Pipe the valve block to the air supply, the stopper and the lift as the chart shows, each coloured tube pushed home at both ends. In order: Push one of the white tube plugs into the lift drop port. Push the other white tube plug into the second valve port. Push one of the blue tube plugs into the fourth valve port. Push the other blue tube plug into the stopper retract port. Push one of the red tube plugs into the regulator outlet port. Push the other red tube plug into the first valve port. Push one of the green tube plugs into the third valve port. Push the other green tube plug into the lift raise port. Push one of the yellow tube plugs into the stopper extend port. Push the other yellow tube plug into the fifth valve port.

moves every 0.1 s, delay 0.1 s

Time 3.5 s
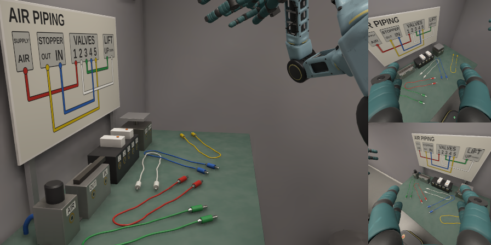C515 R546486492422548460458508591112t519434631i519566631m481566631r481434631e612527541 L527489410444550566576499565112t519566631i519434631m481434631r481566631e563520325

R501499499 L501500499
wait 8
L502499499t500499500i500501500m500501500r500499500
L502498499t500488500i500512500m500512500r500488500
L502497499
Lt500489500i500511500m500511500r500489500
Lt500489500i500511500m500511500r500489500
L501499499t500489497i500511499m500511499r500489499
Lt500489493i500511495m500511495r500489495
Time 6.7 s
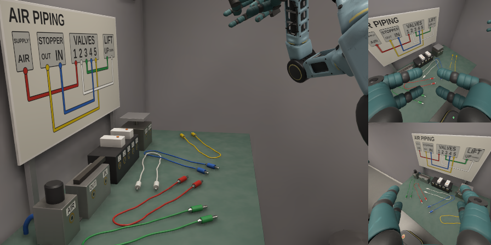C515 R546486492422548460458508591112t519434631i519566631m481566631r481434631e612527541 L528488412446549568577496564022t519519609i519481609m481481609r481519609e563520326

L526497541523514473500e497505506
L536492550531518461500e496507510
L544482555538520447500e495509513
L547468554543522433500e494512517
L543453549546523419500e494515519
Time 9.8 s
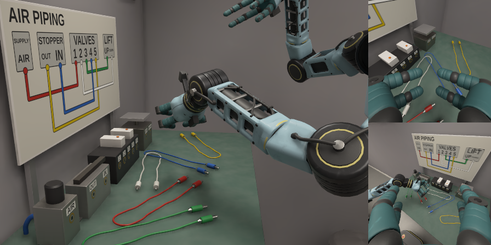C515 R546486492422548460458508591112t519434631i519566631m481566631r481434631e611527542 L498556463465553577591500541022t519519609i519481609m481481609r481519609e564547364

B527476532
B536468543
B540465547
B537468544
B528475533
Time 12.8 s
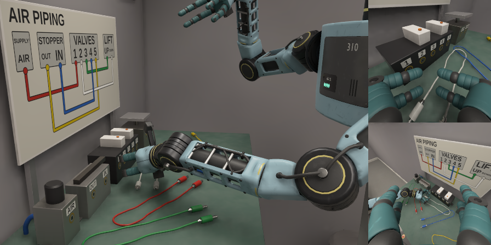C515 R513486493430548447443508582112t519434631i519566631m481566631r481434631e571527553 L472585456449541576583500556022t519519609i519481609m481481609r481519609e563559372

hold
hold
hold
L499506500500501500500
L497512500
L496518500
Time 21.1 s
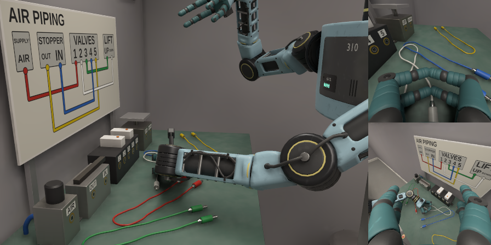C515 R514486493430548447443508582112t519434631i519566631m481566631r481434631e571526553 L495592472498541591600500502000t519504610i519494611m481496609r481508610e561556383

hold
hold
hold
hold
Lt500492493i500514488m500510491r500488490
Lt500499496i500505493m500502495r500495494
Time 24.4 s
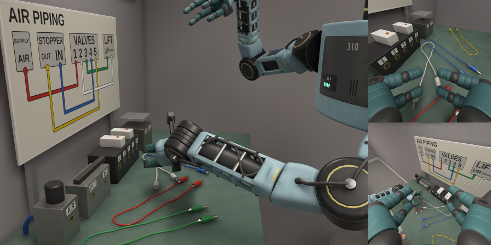C515 R514486493430548447443508582056t519466619i519537623m481537623r481463623e571526553 L491576445474549583595500530022t519519609i519481609m481481609r481519609e567558353

Rt500509491i500489488m500489488r500511488 L490474427493481497500
Rt500508495i500492492m500492492r500508492 L490476426494481497500
Rt500508497i500492495m500492495r500508495 L490478425495481497500
Rt500502499i500492498m500492498r500508498 L489479425496481498500
Rt500503499i500498499m500498499r500502499 L489481424498481498500
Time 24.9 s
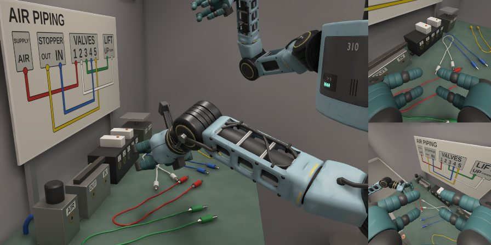C515 R514486493430548447443508582027t519479609i519522609m481522609r481478609e571526553 L486567417456556570585500553022t519519609i519481609m481481609r481519609e573553337

Rt500502499i500498499m500498499r500502499 L489483424499481499500
Rt500505498i500495497m500495497r500505497 L489484424499480499500e522484468
Rt500501500i500497499m500497499r500503499 L490485426499480500500
Rt500503498i500494497m500494497r500506497 L491486431499479500500
Rt500499501i500501501m500501501r500499501 L493488443500480500500
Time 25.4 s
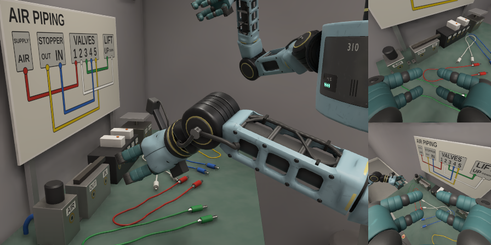C515 R514486493430548447443508582020t519482608i519518608m481518608r481482608e571526553 L482562391442557558570500571022t519519609i519481609m481481609r481519609e580548327

L495491458500482500500
L496494473500485500500
L498497486500488500500
Ri500501501m500501501r500499501 L499498493
hold
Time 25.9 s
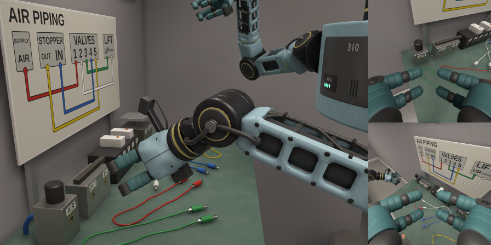C515 R514486493430548447443508582021t519481609i519519609m481519609r481481609e571526553 L479559377431557544553499585022t519519609i519481609m481481609r481519609e585545322

hold
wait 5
R503499499
hold
hold
hold
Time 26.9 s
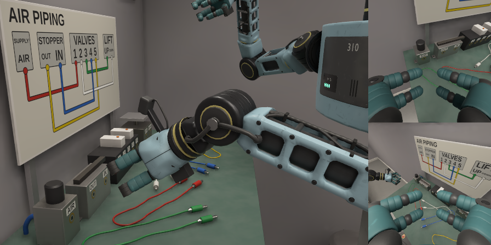C515 R514486493430548447443508582022t519481609i519519609m481519609r481481609e571526553 L479559377430557543552500585022t519519609i519481609m481481609r481519609e585545322

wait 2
R501499497499499500500
R502498491495497499500
R505495481489493496500e498503499
R509492469481489494500e497503497
R514486458473484490500e498504498
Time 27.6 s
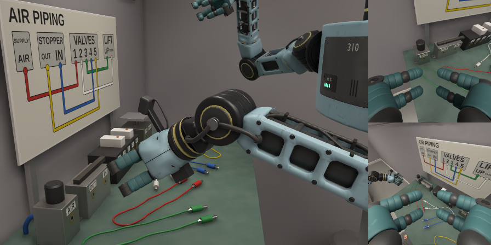C515 R514485489433546442441514579022t519481609i519519609m481519609r481481609e570526553 L479559377430557543552500585022t519519609i519481609m481481609r481519609e585545322

R520478450465480486500e497505497
R526468446457476480500e495507496
R530456448448473473500e495507495
R531443456441471465500e495509495
R526430470434470455500e493511493
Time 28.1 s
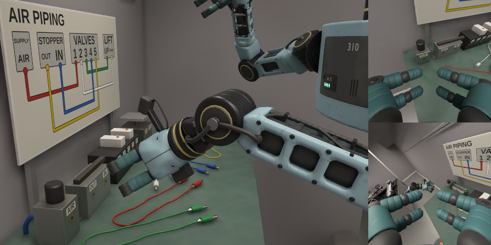C515 R523474469462521410432560543022t519481609i519519609m481519609r481481609e569527552 L479559377430557543552500585022t519519609i519481609m481481609r481519609e585545322

R513422488429469444500e492512492
R491420508425469434500e491514491
R462428528424469423500e490514490
R428448543423471414500e490515489
R397481551424472405500
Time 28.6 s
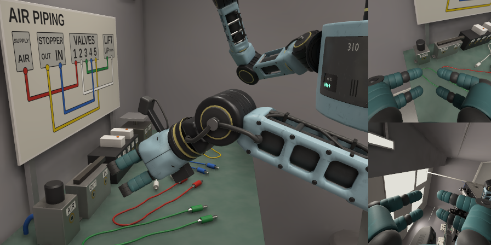C515 R524444468486450415500586449022t519481609i519519609m481519609r481481609e566531549 L479559377430557543552500585022t519519609i519481609m481481609r481519609e585545322

R374524549426475398500e491515489
R365569539429478394500e490514488
R371611522436482391500e488512487
R393645501445485390500e486510486
R426667481454486390500e485508485
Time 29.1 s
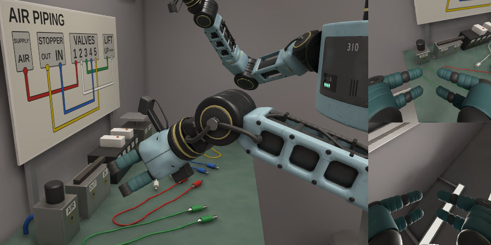C515 R476458485424449460562460433022t519481609i519519609m481519609r481481609e562535545 L479559377430557543552500585022t519519609i519481609m481481609r481519609e585545322

R464676464463486392500
R500672455470485395500
R526658454473485400500
R544637458474486405500
R554612462476487412500e486514478
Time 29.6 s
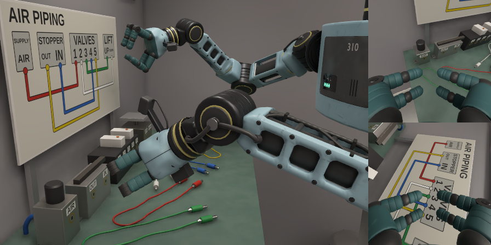C515 R464524472428544446463410475022t519481609i519519609m481519609r481481609e558540539 L479559377430557543552500585022t519519609i519481609m481481609r481519609e585545322

R560585466478487421500e487512479
R560561471481486431500e489511480
R555540477483487442500e491511481
R547525482486488452500e492510483
R538514487488490463500e493508486
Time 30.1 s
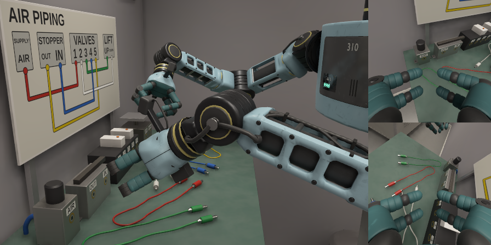C515 R487554460497564423406472481022t519481609i519519609m481519609r481481609e554545532 L479559377430557543552500585022t519519609i519481609m481481609r481519609e585545322

R528507491491492473500
R517503495494495483500
R509501498497497491500
hold
hold
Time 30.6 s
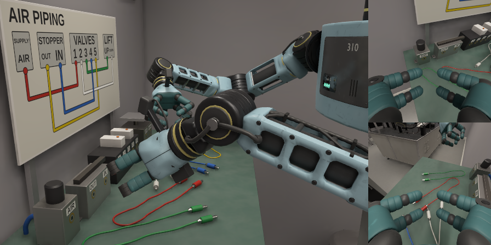C515 R496557456521553418403499475022t519481609i519519609m481519609r481481609e553546530 L479559377430557543552499585022t519519609i519481609m481481609r481519609e585545322

hold
R502509500499500500500
R502520501498500499500
R501533501496500499500
R501542501495500498500
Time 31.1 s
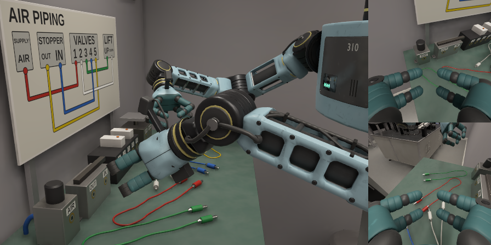C515 R496560456522552417403500474022t519481609i519519609m481519609r481481609e554548529 L479559377430557543552499585022t519519609i519481609m481481609r481519609e585545322

R501547501494500498500
R501549501494500498500
R501546501494500499500
R501541501495500499500
R502533501496500499500
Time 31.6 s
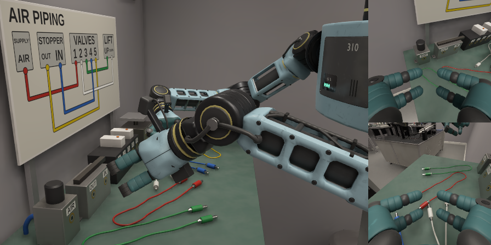C515 R496577457524544413404500474022t519481609i519519609m481519609r481481609e557554525 L479559377430557543552499585022t519519609i519481609m481481609r481519609e585545322

R502526501
R502517500498500500500
R501510500
hold
hold
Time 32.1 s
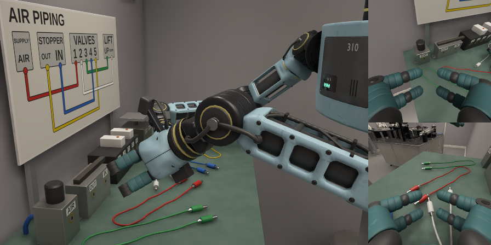C515 R496586457524541412404500474022t519481609i519519609m481519609r481481609e557556523 L479559377430557543552499585022t519519609i519481609m481481609r481519609e585545322

hold
hold
R501505498500498500500
R500511495500496500500
R500517494500495500500
R500520495
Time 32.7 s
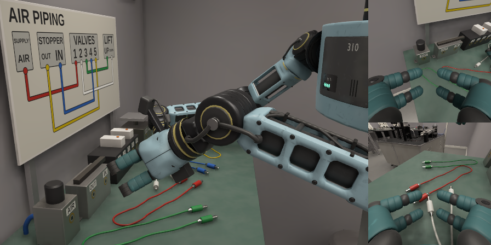C515 R496589456527540413404500471022t519481609i519519609m481519609r481481609e556556521 L479559377430557543552500585022t519519609i519481609m481481609r481519609e585545322

R501519497
R501515499
hold
hold
hold
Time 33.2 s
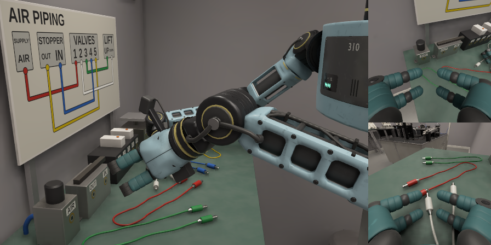C515 R496593455528541413405500469022t519481609i519519609m481519609r481481609e554556518 L479559376430557543552500585022t519519609i519481609m481481609r481519609e585545322

R501506501
hold
L500500501
R501505501t500505500i500495500m500496501r500504501
R501502501
R501500501t500505500i500495500
R501499500t500505500i500495500m500495500r500505500
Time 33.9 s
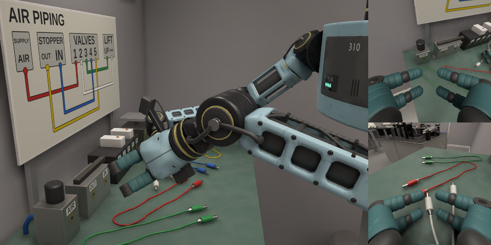C515 R496593455528541413405500469013t519486609i519515609m481518610r481481610e554556518 L479559377430557543552499585022t519519609i519481609m481481609r481519609e585545322

Rt500505500i500495500m500494499r500506499
Rt500505500i500495500m500494499r500506499
Rt500505500i500495500m500494499r500506499
Rt500505500i500495500m500495500r500505500
R502499501500499500500t500504500i500495500m500495500r500505500
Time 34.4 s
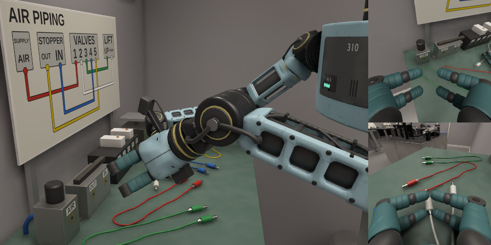C515 R496593455528541413405500469000t519493609i519508609m481511609r481489609e555557518 L479559377430557543552499585022t519519609i519481609m481481609r481519609e585545322

Rt500505500i500495500m500495500r500505500
Rt500505500i500494500m500495500r500499500
R501500500500500500500t500505499i500494499m500499499
Rt500502498i500497497m500498498r500502498
Rt500504496i500493494m500495496r500507497
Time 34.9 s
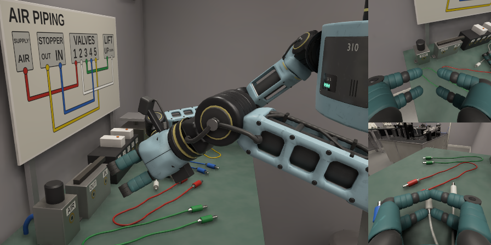C515 R496593455529541414405500468000t519495611i519507612m481509610r481489609e554556518 L479559377430557543552499585022t519519609i519481609m481481609r481519609e585545322

Rt500505495i500492493m500494496r500508496
Rm500493496
Rt500505496i500492494m500492495r500508495
R501495500500501500500t500506496i500491493m500492494r500509494
R501488500500503500500m500491494r500510494
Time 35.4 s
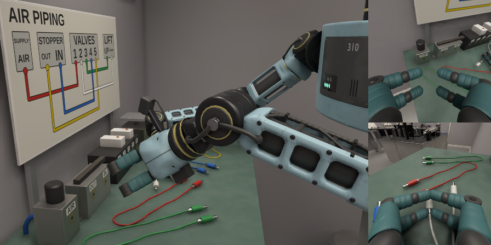C515 R496593455529541413405500469000t519496610i519507611m481509610r481490610e554556518 L479559377430557543552499585022t519519609i519481609m481481609r481519609e585545322

R500476502500507500500t500506495i500490492m500490493r500510493
R499465505499511500500t500507495i500489492r500511493e514497525
R497457512499518500500t500507494i500489491m500489491r500511491
R494452521498525500500i500488491r500512491
R492453531498531500500t500508494i500488490m500488490
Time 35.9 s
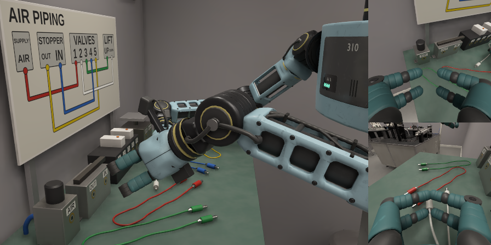C515 R494581458514541410401500485000t519496609i519506610m481510611r481490610e561556528 L479559377430557543552499585022t519519609i519481609m481481609r481519609e585545322

R490456538498535500500t500508494i500487490m500487490r500513490
R490461543497536500500i500487489m500487489
R489464545497537501500t500509493i500486489m500486489r500514489
R489467547497537501500i500486488m500486488r500515488
R490469548498537501500
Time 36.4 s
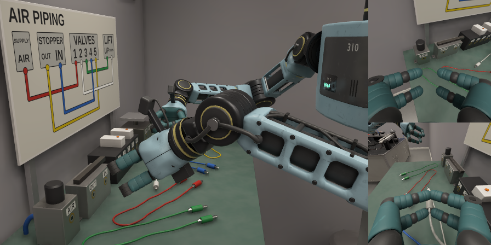C515 R489566474471539413405500532000t519496609i519506610m481510611r481490610e578550545 L479559377430557543552499585022t519519609i519481609m481481609r481519609e585545322

R492473549498537501500
R496476550498537501500
R501482551499537501500
R507488552499537501500
R513496553500536501500e551488506
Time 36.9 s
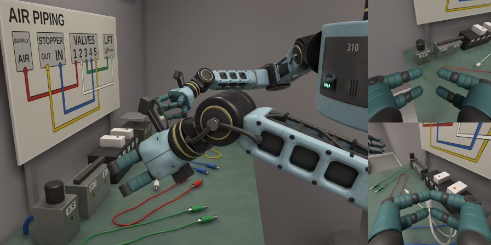C515 R487558494433538437432501573000t519496609i519506610m481510611r481490610e595535557 L479559377430557543552499585022t519519609i519481609m481481609r481519609e585545322

R520505556500535501500
R526512560501535501500
R530519563501534500500
R532523564501534499500
R533526563501534498500
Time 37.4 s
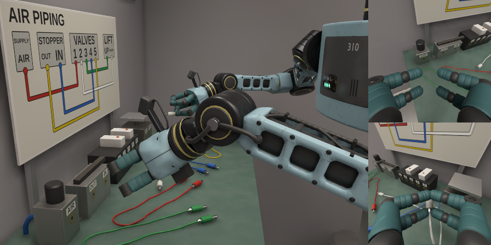C515 R495562516412538471469500595000t519496609i519506610m481510611r481491610e618545549 L479559377430557543552499585022t519519609i519481609m481481609r481519609e585545322

R527530560501535497500
R518535554501536497500
R501538539500533498500
R480537518500526498500e473555444
R465533500500517499500
